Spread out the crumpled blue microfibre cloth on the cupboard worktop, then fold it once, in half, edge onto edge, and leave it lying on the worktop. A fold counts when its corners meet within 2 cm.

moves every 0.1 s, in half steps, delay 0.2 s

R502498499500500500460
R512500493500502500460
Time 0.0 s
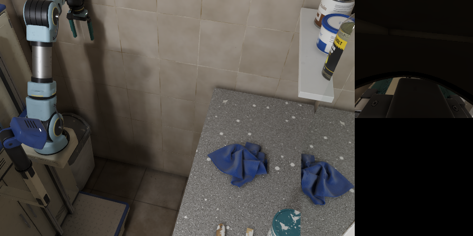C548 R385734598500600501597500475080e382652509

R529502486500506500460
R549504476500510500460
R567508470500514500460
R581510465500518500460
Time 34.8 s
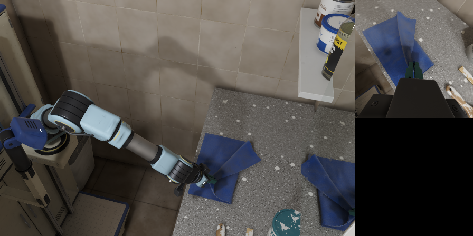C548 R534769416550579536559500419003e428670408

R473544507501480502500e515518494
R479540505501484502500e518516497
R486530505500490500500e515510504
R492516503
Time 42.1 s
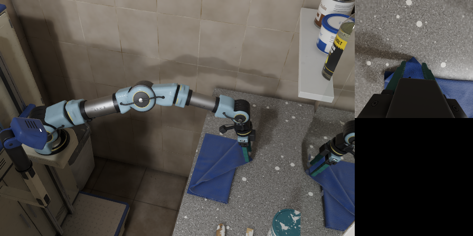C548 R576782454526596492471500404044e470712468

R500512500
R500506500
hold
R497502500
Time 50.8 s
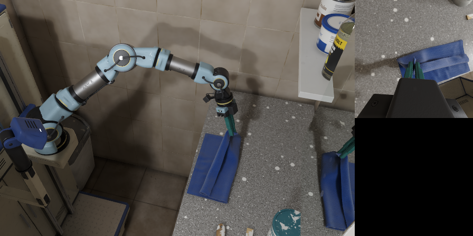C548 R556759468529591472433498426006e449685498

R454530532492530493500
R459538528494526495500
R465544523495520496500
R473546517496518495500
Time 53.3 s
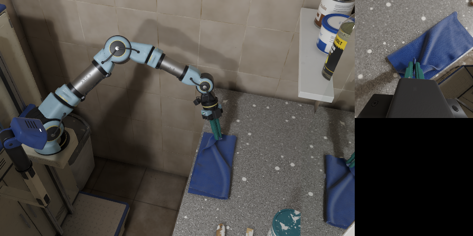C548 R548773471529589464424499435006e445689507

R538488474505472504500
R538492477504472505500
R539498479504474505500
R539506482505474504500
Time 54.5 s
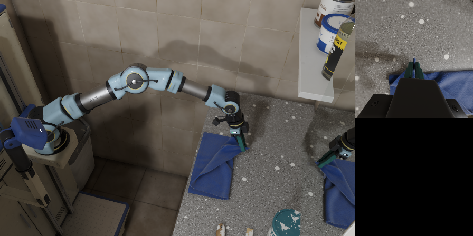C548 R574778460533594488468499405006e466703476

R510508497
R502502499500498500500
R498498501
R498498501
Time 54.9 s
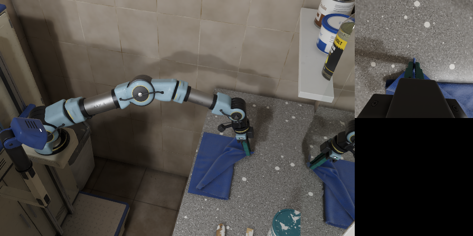C548 R578783459533594491473500404006e468708473

hold
hold
R500498500500500500540
R500496500
hold
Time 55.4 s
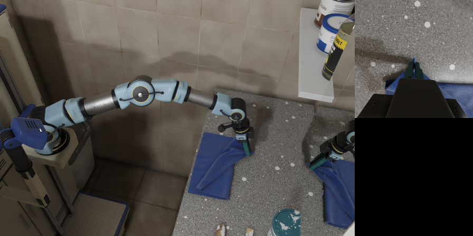C548 R578783459533594491473500404008e468708473

hold
R497498500
hold
hold
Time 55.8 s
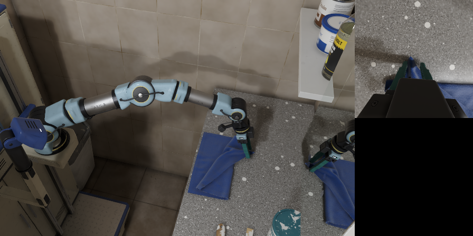C548 R578782459533594491473500404046e468708473

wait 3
R499486498
R500468500
R494456495500496500500
R479452485500490503500
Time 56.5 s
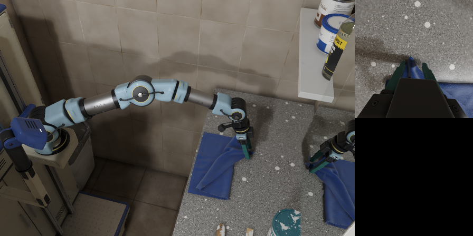C548 R578781459533594491473500404046e468707473

R464460472499482508500
R453478463497474510500
R445492456498470511500
R441496457498468511500
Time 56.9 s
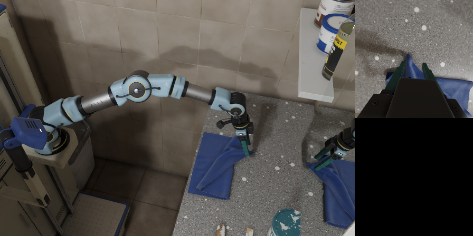C548 R572772455530595493483498401046e464697470

R440500455498468511500
R441500457498468511500
R443498453497468512500
R440498452497468512500
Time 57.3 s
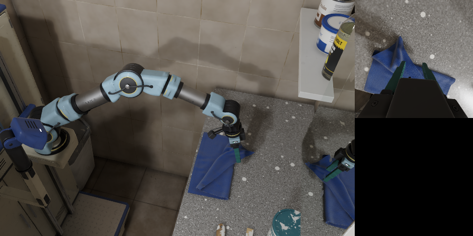C548 R560772445524597498508496400046e459686464

R440500452498468511500
R441500454498468511500e484476475
R441498454497468512500
R441498454497468512500
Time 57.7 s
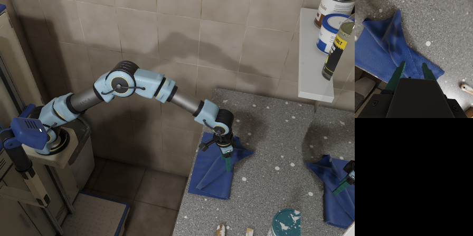C548 R547772435516599501533495406046e455680457

R443500453498470511500
R445500456498472511500
R450498460497474510500
R459498468499478508500
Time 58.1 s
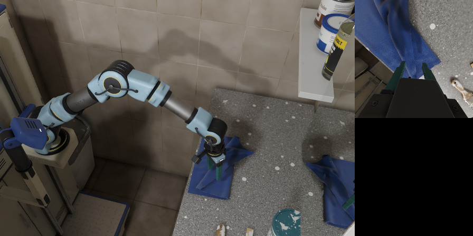C548 R535773424507600501554497416046e451675451

R465498473498482507500
R476498481499486506500
R485498489500492503500
hold
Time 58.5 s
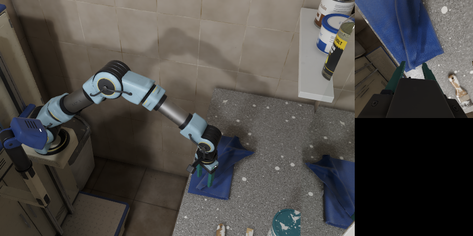C548 R527773418501600500567499426046e449673448

R497498500
hold
hold
R496514501500496500500
R492530499500492500500
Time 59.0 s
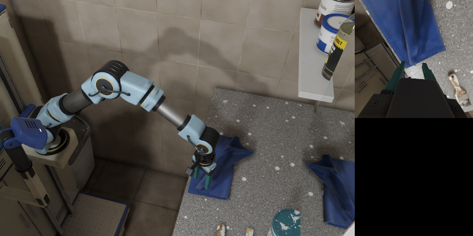C548 R525773416500600500569500427046e449673448

R492536499500490500500
R490532500500492500500
R493526500
R497520500
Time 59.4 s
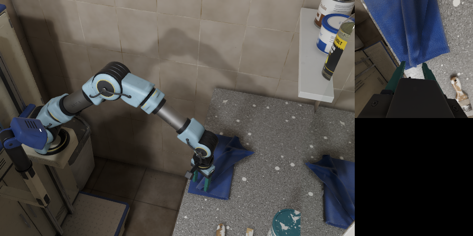C548 R524779416500600500573500432046e450674447

R499510498
hold
R500498500
hold
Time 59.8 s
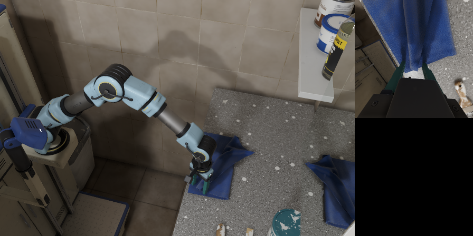C548 R524783416500600500573500432046e451675446

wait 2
R497498500500500500460
R497498500500500500460
R500498500500500500460
R500498500500500500467
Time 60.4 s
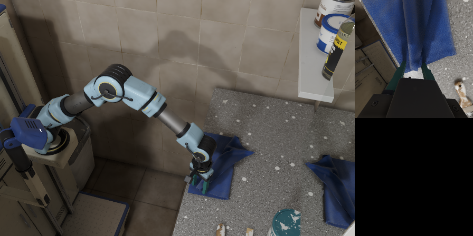C548 R523783416500600500573500432033e451675446

hold
hold
hold
hold
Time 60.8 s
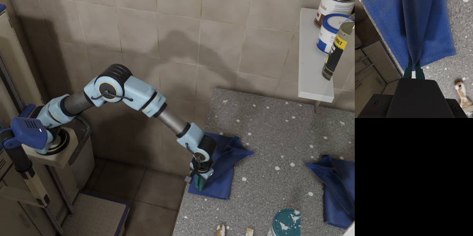C548 R524783416500600500573500432003e451675446

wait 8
R499492498
R499482496
R500476493
R500478493
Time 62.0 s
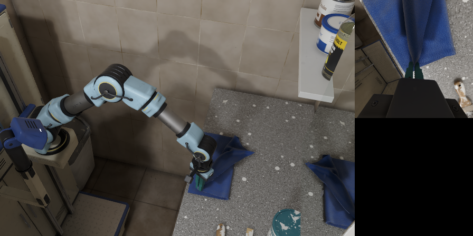C548 R524781416500600500573500432003e450675446

R499484496
hold
hold
hold
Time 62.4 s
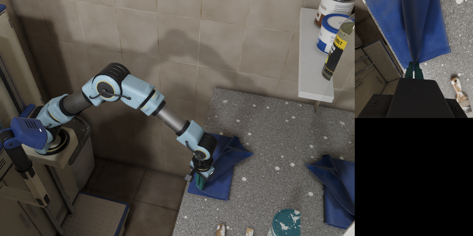C548 R524778415500600500573500432003e449674446

hold
hold
R500500500
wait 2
R498498501
hold
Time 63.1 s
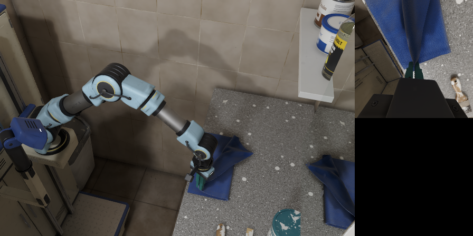C548 R524778415500600500573500432003e450674446

R499498498
R495502489
R490506483
R491516487
R494522495
R496516498
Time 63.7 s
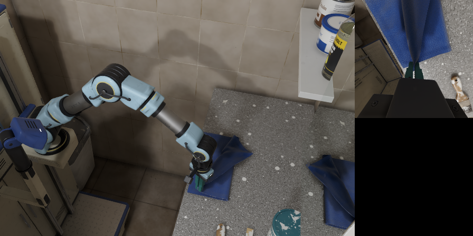C548 R523780413500600500574500432003e450675444

hold
hold
hold
R499498498500500500534
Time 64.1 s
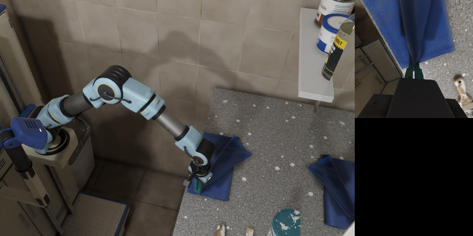C548 R522783412500600500573500432003e450675444

hold
hold
R498496501
hold
hold
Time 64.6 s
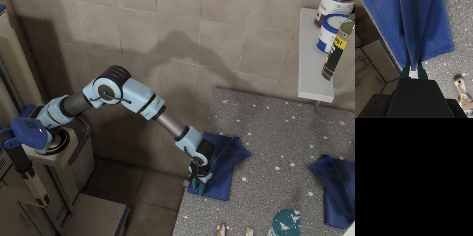C548 R522783412500600500573500432028e450675444

hold
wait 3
R500488500
R500470500
R506456505499502498500
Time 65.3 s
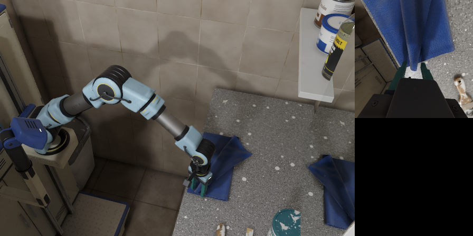C548 R522782412500600500573500432037e450675444

R517452517500510497500
R533462531502518496500
R548480542502526493500
R557494550503532490500
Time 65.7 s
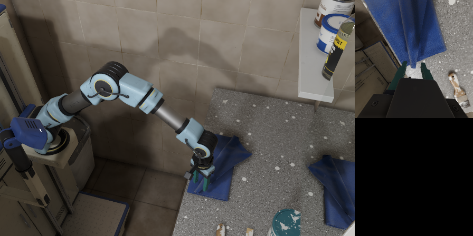C548 R526773416502600500568499427037e449673447

R558498552503532490500
R558500552503532490500
R558500552503532490500
R559500553502532489500
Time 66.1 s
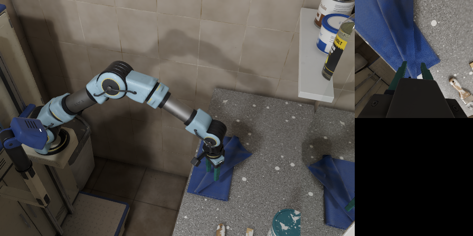C548 R539772427509600501548497413037e453677453

R558500552502532489500
R558500552503534490500e523534538
R558500549503532490500e524538537
R561500552503532490500
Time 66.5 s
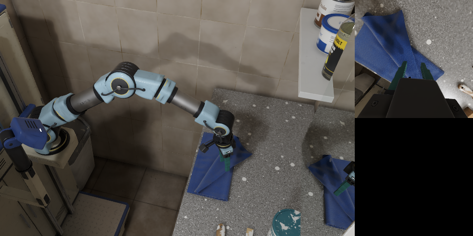C548 R552772439516599500524496403037e458684460

R558500549502532489500
R556500549502532489500
R554498547503530490500
R549498543503528490500
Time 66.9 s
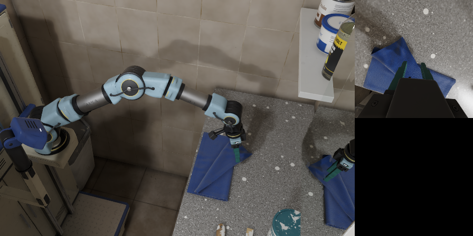C548 R565773450523597497500497400037e463694467

R540498535501522492500
R532498526501518494500
R523500518502514496500
R514498512502508496500
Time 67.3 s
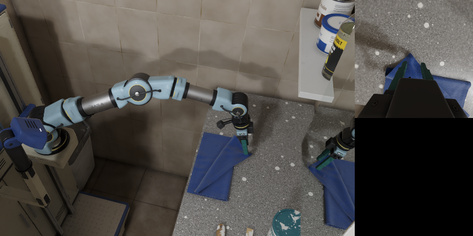C548 R575773459527596494482499402037e468705470

hold
hold
hold
hold
hold
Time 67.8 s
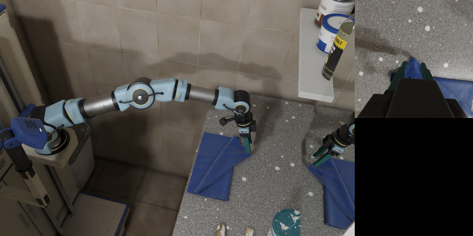C548 R577773460529596494478500402037e469707470

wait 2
R499512498500498500500
R500528500500496503500
R500538500500496503500
R500538500501496502500
R500528500
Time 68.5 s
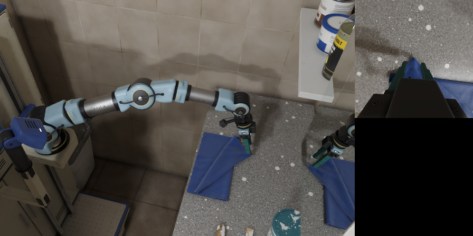C548 R577777460527596494480500402037e470711469

R500520500
R500516500
R498512501
R497506500
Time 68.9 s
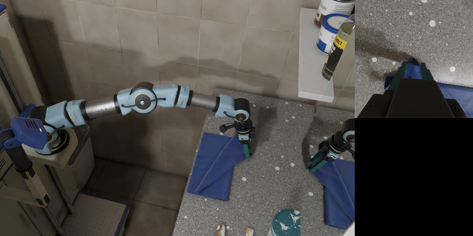C548 R577784460527596495481500402037e470713469

hold
hold
R500500500500500500490
R500500500500500500490
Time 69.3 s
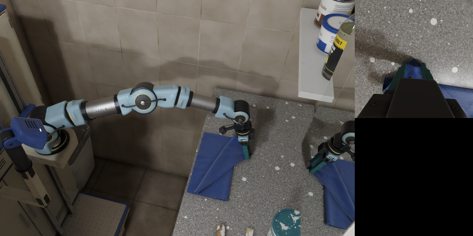C548 R577785460527596495481500402037e470713469

R499500498500500500490
R499498498500500500490
R497498500500500500490
R497500500500500500491
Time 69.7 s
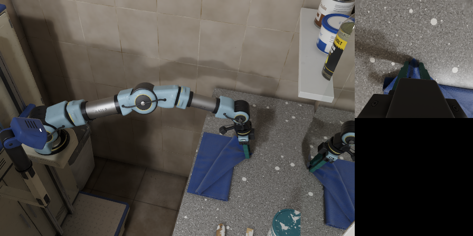C548 R577785460527596495481500402023e471713469

R500500500500500500491
R500500500500500500495
hold
hold
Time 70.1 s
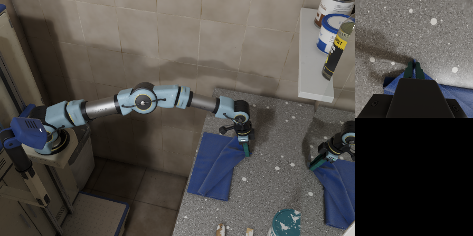C548 R577785460527596495481500402005e471713469

hold
hold
R497500500500500500490
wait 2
R500498500
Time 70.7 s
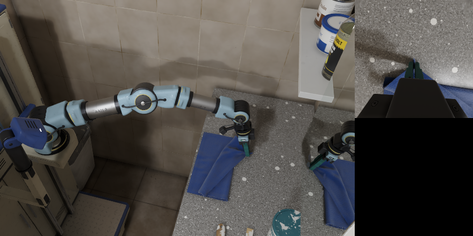C548 R577785460527596495481500402004e470713469

hold
hold
hold
hold
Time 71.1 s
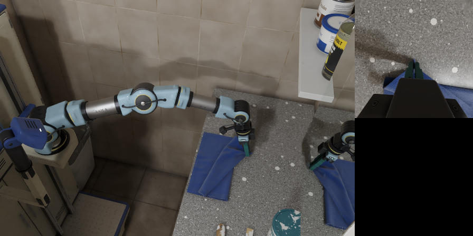C548 R577785460527596495481500402004e471713469

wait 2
R497496500
R494486502
R492474506
R492472506
R492476503
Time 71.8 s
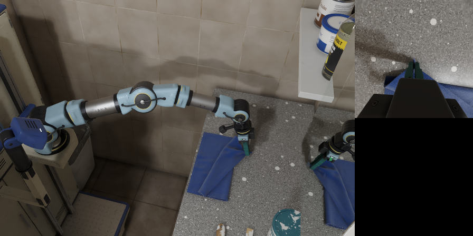C548 R576782461527596495481500402004e470711470

R496484501
R497494500
hold
hold
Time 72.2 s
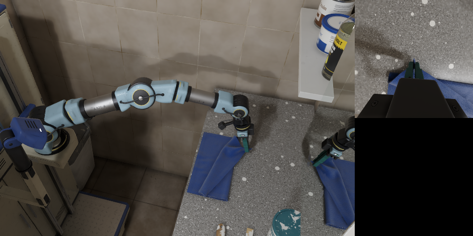C548 R575779461527596495481500402004e469708470

R493482500498504497500
R487466499495510494500
R480452500493516490500
R476450501491520487500
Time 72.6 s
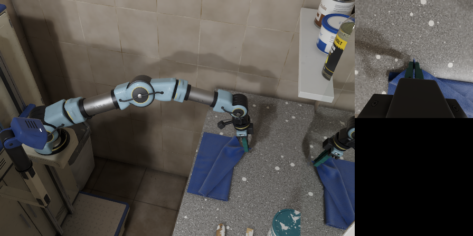C548 R574776461529595492478499402004e467703473

R469448505489522486500
R463456510488524487500
R461466514487528485500
R461476514487528485500e453478582
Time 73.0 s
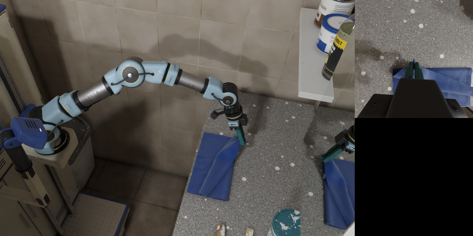C548 R568766462537591481462496407004e457689485

R461482514487526485500
R461486514487526485500
R461492514487528482500
R462498516487528482500
